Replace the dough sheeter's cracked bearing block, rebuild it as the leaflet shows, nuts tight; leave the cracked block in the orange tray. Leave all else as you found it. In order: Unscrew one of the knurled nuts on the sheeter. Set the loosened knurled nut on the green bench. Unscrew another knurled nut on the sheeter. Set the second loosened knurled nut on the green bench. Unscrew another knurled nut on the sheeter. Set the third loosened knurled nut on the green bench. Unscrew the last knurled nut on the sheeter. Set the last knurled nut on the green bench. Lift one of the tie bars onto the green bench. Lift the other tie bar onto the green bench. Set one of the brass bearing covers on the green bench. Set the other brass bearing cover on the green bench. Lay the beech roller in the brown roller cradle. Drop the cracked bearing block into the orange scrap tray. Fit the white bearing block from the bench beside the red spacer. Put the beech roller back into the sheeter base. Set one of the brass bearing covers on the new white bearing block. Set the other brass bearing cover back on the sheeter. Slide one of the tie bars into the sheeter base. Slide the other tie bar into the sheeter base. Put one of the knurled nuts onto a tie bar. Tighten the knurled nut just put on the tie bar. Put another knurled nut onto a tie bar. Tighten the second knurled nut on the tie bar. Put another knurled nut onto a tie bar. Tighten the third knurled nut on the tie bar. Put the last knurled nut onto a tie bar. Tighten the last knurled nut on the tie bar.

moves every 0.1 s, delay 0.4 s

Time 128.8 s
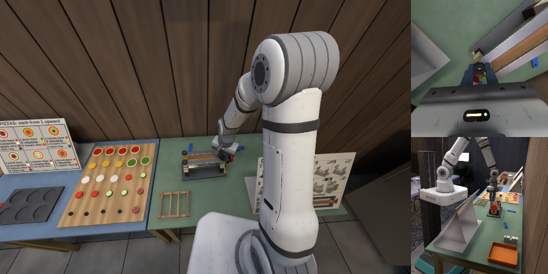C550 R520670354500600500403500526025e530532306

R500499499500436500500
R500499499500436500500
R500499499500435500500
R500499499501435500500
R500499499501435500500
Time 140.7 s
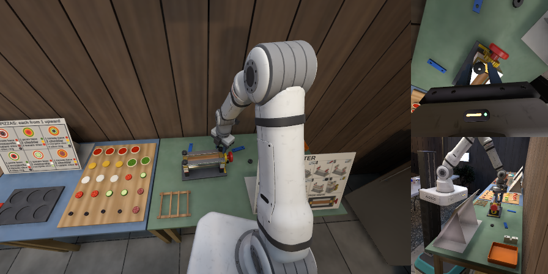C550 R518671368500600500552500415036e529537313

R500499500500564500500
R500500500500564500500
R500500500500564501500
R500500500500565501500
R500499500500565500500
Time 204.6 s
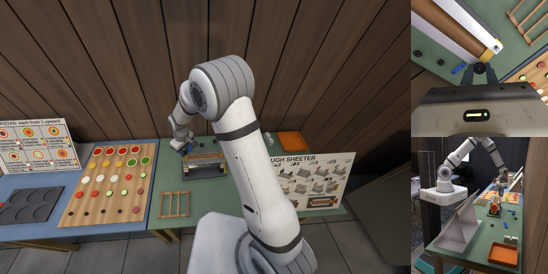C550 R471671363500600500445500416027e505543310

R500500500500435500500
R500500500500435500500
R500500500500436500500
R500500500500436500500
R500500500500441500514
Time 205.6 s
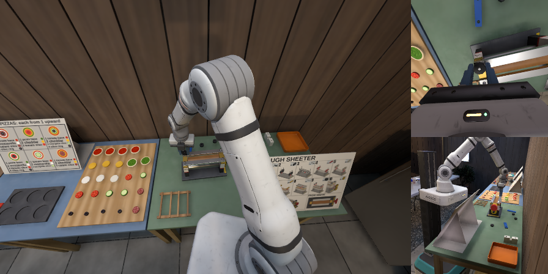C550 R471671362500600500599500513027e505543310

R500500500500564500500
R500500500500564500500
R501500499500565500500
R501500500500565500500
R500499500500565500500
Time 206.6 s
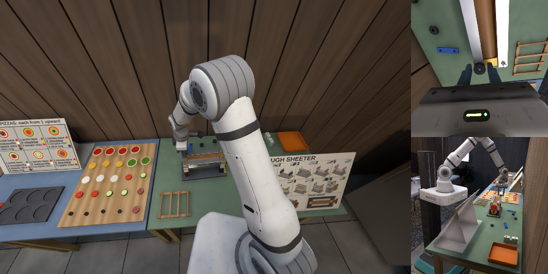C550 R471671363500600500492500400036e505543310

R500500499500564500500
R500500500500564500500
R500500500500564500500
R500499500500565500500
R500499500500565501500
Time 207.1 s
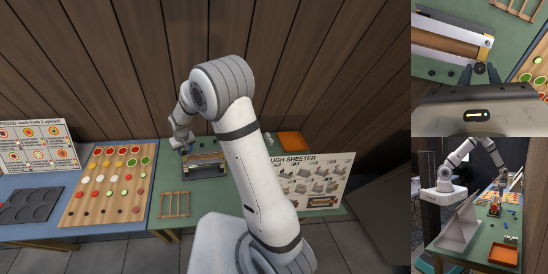C550 R472671362500600500403500474036e505543310

R500500500500564501500
R500500500500564500500
R500500500500564500500
R499500500500565500500
R500500500500565500500
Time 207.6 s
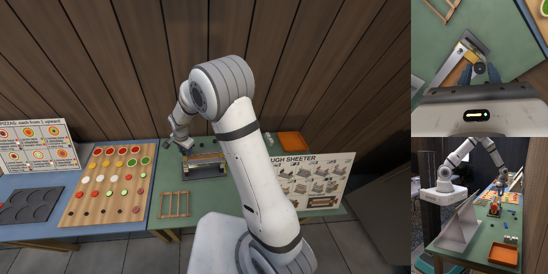C550 R472671362500600500435500576036e505543310

R500500500500560500500
R500500500500539500500
R500500499500517500500
hold
hold
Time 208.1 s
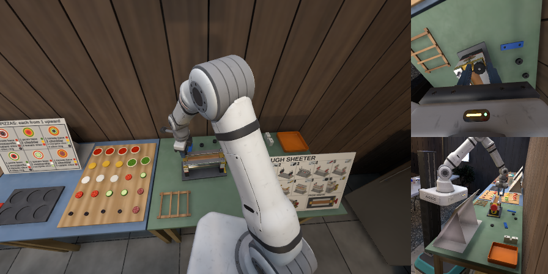C550 R471671362500600500539500592036e505543310

hold
R500499500500488500464
R500499500500474500500
R500500500500457500500
R500500500500445500500
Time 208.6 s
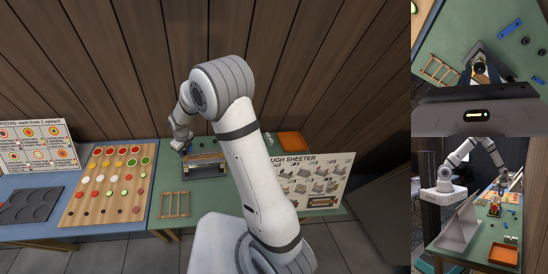C550 R471671362500600500560500580036e505543310

R500500500500437500500
R500500500500435500500
R500500500500435500500
R500500500500436500500
R500500500500436500500
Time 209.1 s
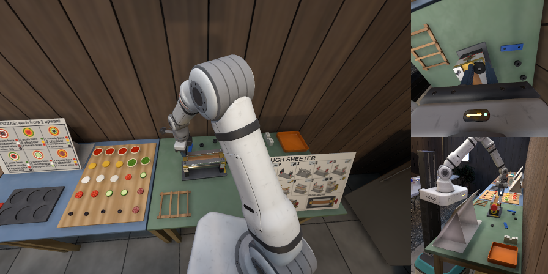C550 R471671362500600500490500599026e505543310

R500500499500436500500
R500500499500435500500
R500500499500435500500
R500500499500435500500
R500500499500436500500
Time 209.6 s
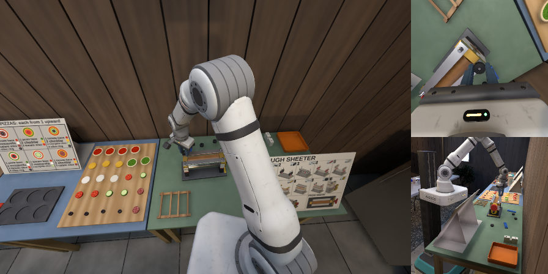C550 R472671362500600500406500535026e505543310

R501500500500436500500
R501500500500435500500
R501500500500435500500
R501500500500436500500
R501500500500436500500
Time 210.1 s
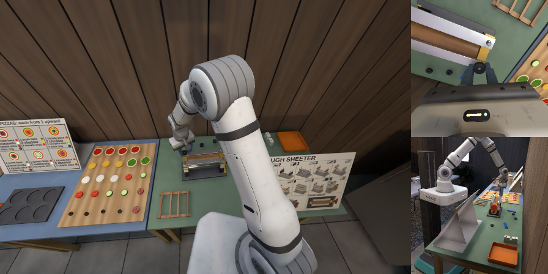C550 R471671363500600500428500431026e505543310

R501500500500435500500
R501500500500435500500
R501500500500436500500
R501500500500436500500
R501500500500435500500
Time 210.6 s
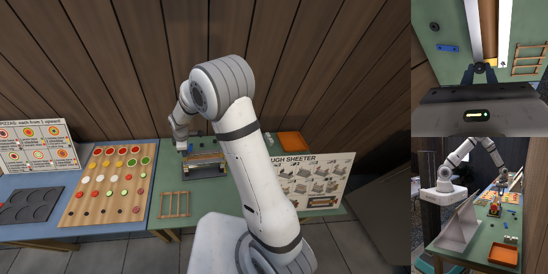C550 R471671363500600500531500405026e505543310

R501500500500435499500
R500500500500442499515
R500500500500472500510
R500500500500508500500
R500500500500539500500
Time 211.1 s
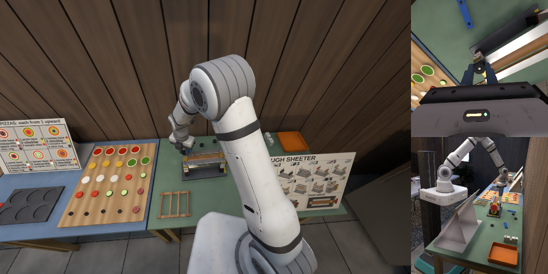C550 R471671362500600500599500486026e505543310

R500500500500555500500
R500500500500563500500
R501500500500564500500
R500500500500564500500
R500500500500565500500
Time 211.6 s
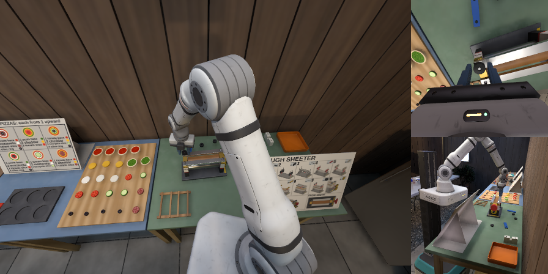C550 R471671362500600500595500469036e505543310

R500500500500565500500
R500499500500565500500
R500499500500564500500
R500500500500564500500
R500500500500564500500
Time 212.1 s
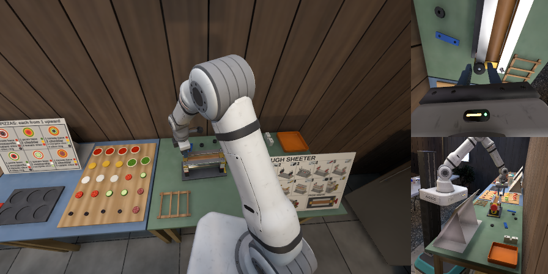C550 R471671362500600501514501401036e505543310

R500500500500565500500
R500499500500565501500
R500500499500564501500
R500500500500564500500
R500500500500564500500
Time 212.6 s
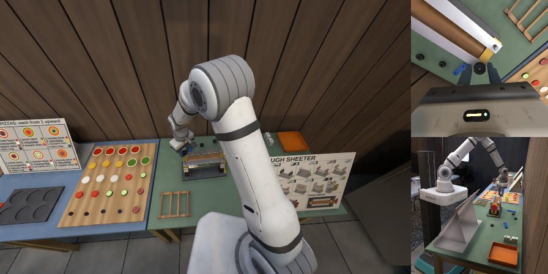C550 R471671363500600501417501444036e505543310

R500500500500565500500
R500500500500565501500
R500500500500564501500
R500500500500564500500
R500500500500564500500
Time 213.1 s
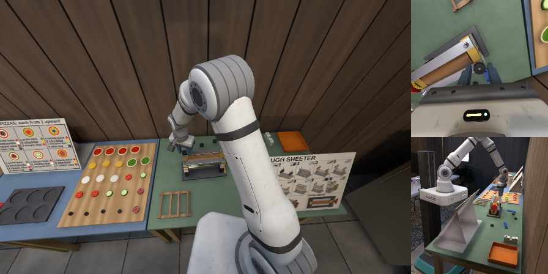C550 R472671362500600500413500550036e505543310

R500499500500565500500
R500500500500565500500
R500499500500561500500
R500500500500539500500
R500500499500516500500
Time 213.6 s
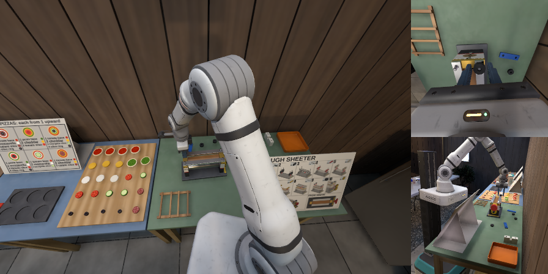C550 R471671362500600500506500600036e505543310

R500500499500503500500
hold
hold
R500500500500488500464
R500500500500474500500
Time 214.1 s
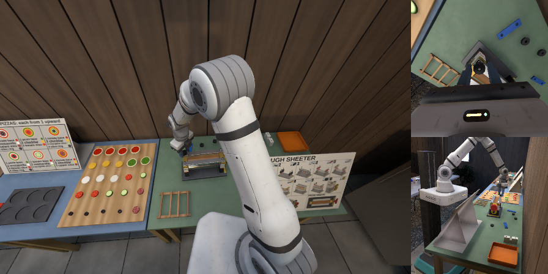C550 R471671362500600500560500580036e505543310

R500500500500457500500
R500500500500445500500
R500500500500437500500
R500500500500435500500
R500499500500435500500
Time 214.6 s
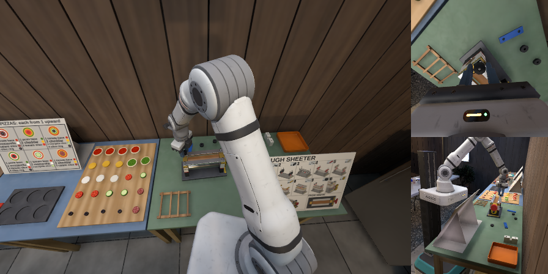C550 R471671362500600500532500595026e505543310

R500499500500436500500
R500499500500436500500
R500499500500436500500
R500499500500435500500
R500499500500435500500
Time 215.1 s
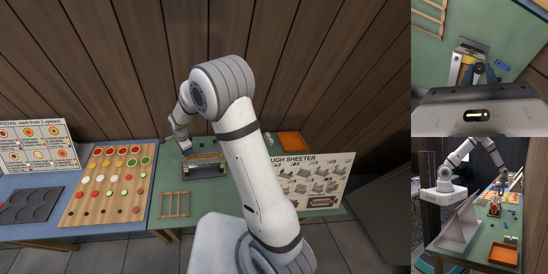C550 R471671362500600500430500571026e505543310

R500499500500435500500
R500499500500436500500
R500499500500436500500
R501499500500436500500
R501499500500435500500
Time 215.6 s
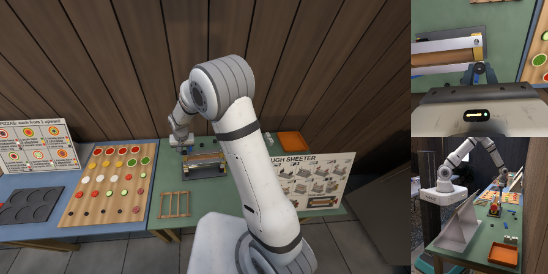C550 R471671362500600500405500468026e505543310

R500499500500435500500
R500499500500435500500
R500499500500436500500
R500499500500436500500
R500499500500435500500
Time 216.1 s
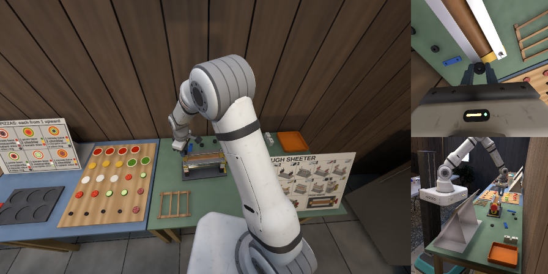C550 R471671363500600500476500403026e505543310

R500499500500435500500
R500499500500435500500
R500499500500436500500
R500499500500442500514
R500499500500472500510
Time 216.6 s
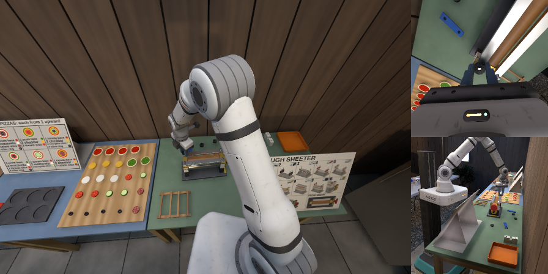C550 R471670362500600500583500445026e505543310

R500499500500507500500
R500499500500539500500
R500500500500556500500
R500500499500563500500
R500500499500564500500
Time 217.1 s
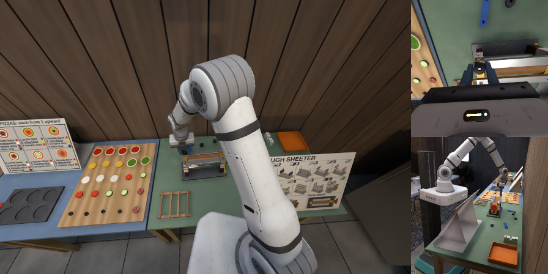C550 R471670362500600500600500506036e505543310

R500500499500564500500
R501500500500565500500
R501500500500565500500
R500500500500565500500
R500500500500564500500
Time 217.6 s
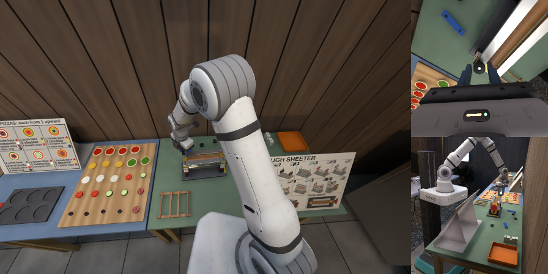C550 R471670362500600500564500424036e505542310

R500499500500564500500
R500499500500564500500
R500500500500565500500
R500500500500565500500
R500500500500564500500
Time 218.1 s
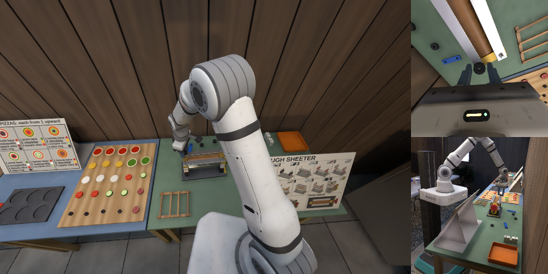C550 R471670363500600501450500414036e505542310

R500500500500564501500
R500500500500564501500
R500500500500565500500
R500499500500565500500
R500500499500564500500
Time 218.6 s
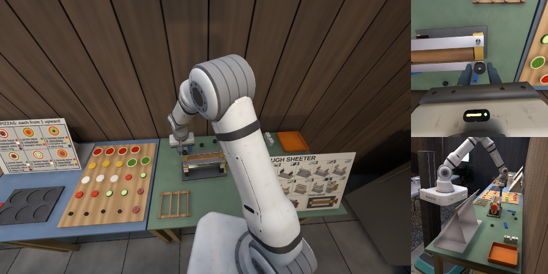C550 R471670362500600501400500507036e505542310

R500500499500564501500
R500500500500564500500
R500500500500565500500
R500500500500565500500
R500500500500560500500
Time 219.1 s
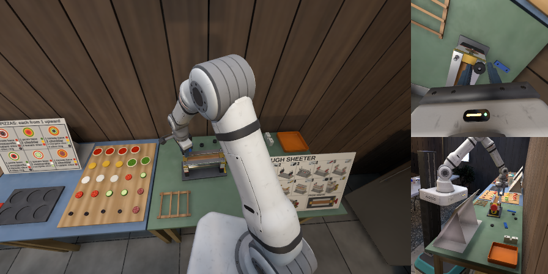C550 R472670362500600500453500588036e505542310

R500499500500539500500
R500500500500517500500
hold
hold
hold
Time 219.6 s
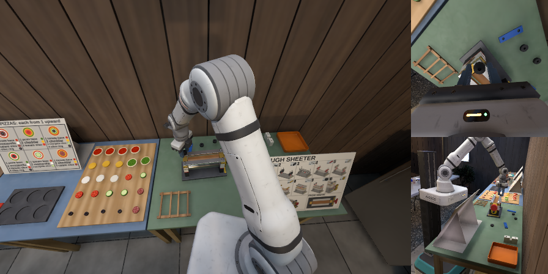C550 R471670362500600500558500582036e505543310

R500499500500488500464
R500499500500474500500
R500499500500457500500
R500500500500444500500
R500500500500437500500
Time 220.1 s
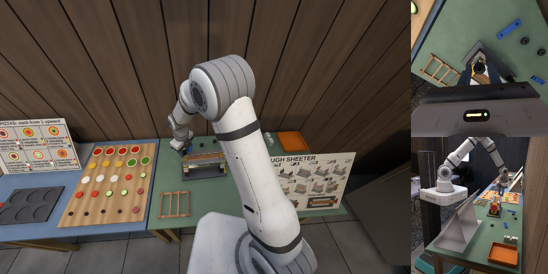C550 R471670362500600500556500583036e505543310

R500500500500436500500
R500500500500436500500
R500500500500436500500
R500500500500435500500
R500500500500435500500
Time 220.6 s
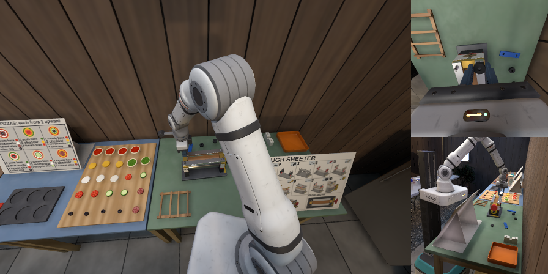C550 R471670362500600500478500598027e505543310

R500500500500435500500
R500500500500436500500
R500500500500436500500
R501500500500436500500
R501500500500435500500
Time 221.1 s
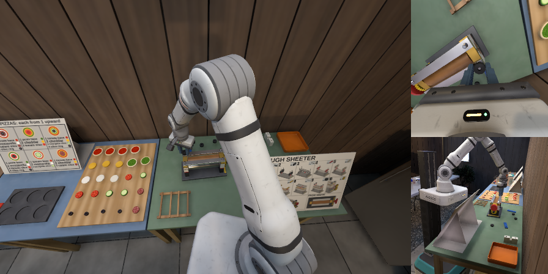C550 R471670362500600500403500523027e505542310

R501500500500435500500
R501500500500435500500
R501500500500436500500
R501500500500436500500
R501500500500435500500
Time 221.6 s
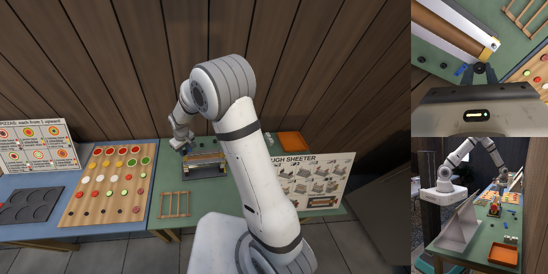C550 R471670363500600500436500423027e505542310

R501500500500435500500
R501500500500436500500
R500500500501436500500
R500500500501435500500
R500500500500435500500
